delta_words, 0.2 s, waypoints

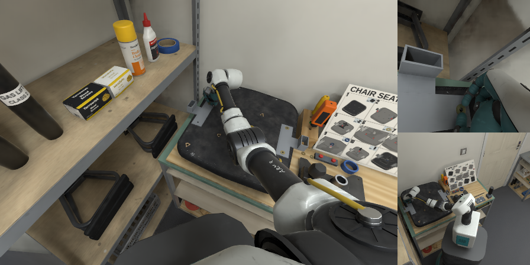R 59 582 660, 0 100 0, -57 0 82, 6, tips 17 29 107, 19 56 108, 7 45 64, -10 42 58, -22 41 53. Base. Head -20 50. Camera 677, 0 78 63, 100 0 0

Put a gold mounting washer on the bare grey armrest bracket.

R right 0 close 3t499501499i500498499m500500500r500500500l500500500 B500500500
